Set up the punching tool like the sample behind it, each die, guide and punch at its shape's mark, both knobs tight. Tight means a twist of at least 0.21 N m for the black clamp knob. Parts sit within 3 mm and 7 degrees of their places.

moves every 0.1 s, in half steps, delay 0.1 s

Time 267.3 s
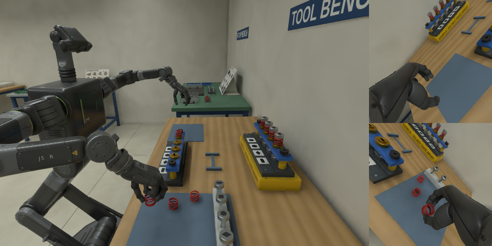C521 R470601376500600501598499522026t515526624i523568625m506568625r490542556l478542551e376551337 L492586569501600500407501537050t515486624i524420625m506420625r490460566l479461560e399546609

R520462602502500500500
R522486616
R522494616e591476518
R520498618e599474529
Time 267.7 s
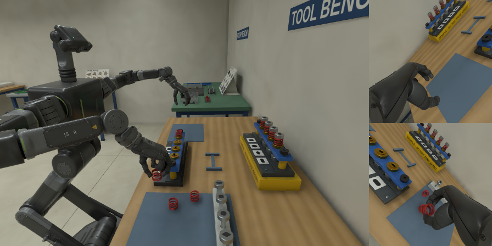C521 R474597398500600501598499522026t515526624i523568625m506568625r490542556l478542551e392547339 L492586569501600500407501537050t515486624i524420625m506420625r490460566l479461560e399546609

R520498618e602474535
R520498618502500500500
R522498616
R522496616502500498500
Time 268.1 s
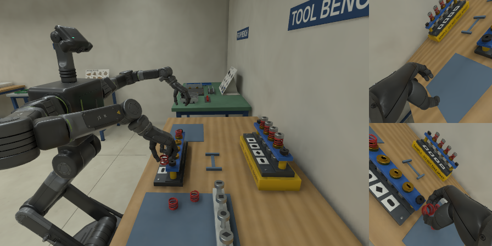C521 R478596421500600502598499522026t515526624i523568625m506568625r490542556l478542551e412543348 L492586569501600500407501537050t515486624i524420625m506420625r490460566l479461560e399547609

R522496616e598486570
R522498616502500498500e593482578
R521498614502500500500
R519498614
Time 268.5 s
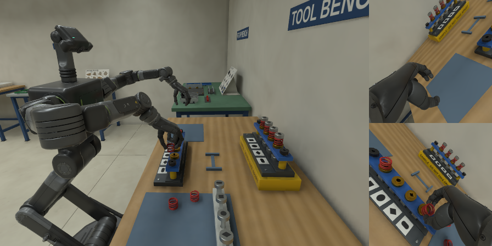C521 R482596445501600502598498522026t515526624i523568625m506568625r490542556l478542551e431540363 L492586569501600500407501537050t515486624i524420625m506420625r490460566l479461560e399546609

R517498615502500500500
R516498605e561498593
R513500595e550498590
R509504569502500498500e533498566
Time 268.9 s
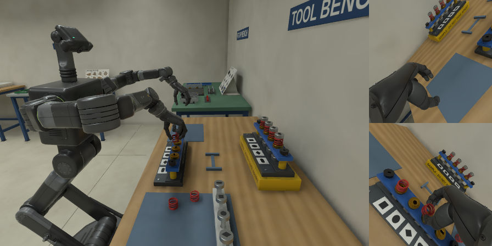C521 R486596466501600503598499522026t515526624i523568625m506568625r490542556l478542551e444540382 L492586569501600500407501537050t515486624i524420625m506420625r490460566l479461560e399546609

R504510544
R502508518
hold
hold
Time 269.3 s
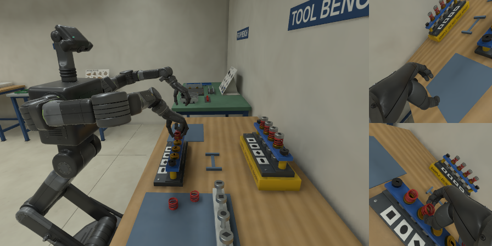C521 R487598472501600503598498522026t515526624i523568625m506568625r490542556l478542551e447541387 L492586569501600500407501537050t515486624i524420625m506420625r490460566l479461560e399546609

R498496498
hold
hold
hold
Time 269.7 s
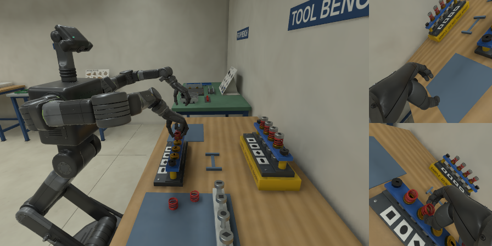C521 R487598473502600504597498522026t515526624i523568625m506568625r490542556l478542551e447541387 L492586569501600500407501537050t515486624i524420625m506420625r490460566l479461560e399546609

R496496497t502512497r500501500
hold
hold
hold
R497504496
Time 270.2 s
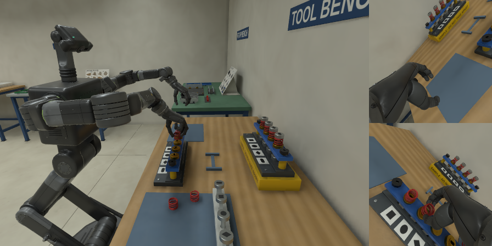C521 R487598472502600504597498522026t516526624i523568625m506568625r490543556l478542551e447540387 L492586569501600500407501537050t515486624i524420625m506420625r490460566l479461560e399546609

R497508496
R497510496
R497508496
R498508498
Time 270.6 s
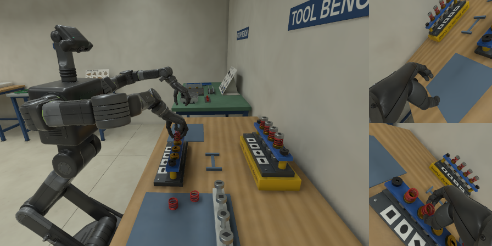C521 R487600472502600504597498522026t516526624i523568625m506568625r490543556l478542551e447542387 L492586569501600500407501537050t515486624i524420625m506420625r490460566l479461560e399546609

R498508498
R498506498
R498504498
hold
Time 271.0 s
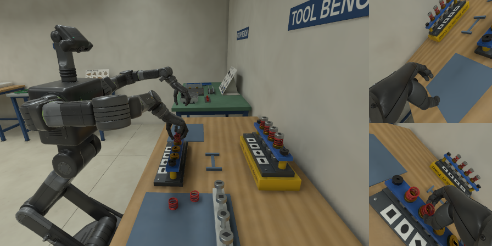C521 R487601472502600504597498522026t516526624i523568625m506568625r490543556l478542551e447543387 L492586569501600500407501537050t515486624i524420625m506420625r490460566l479461560e399546609

R498500498
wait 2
Rt500506498i500497499m500497499
Rt500499500i500499500m500499500
Ri500501500m500501500
Rt500499500i500502500m500502500
Rt500499500i500503500m500503500
Rt500498500i500503500m500503500
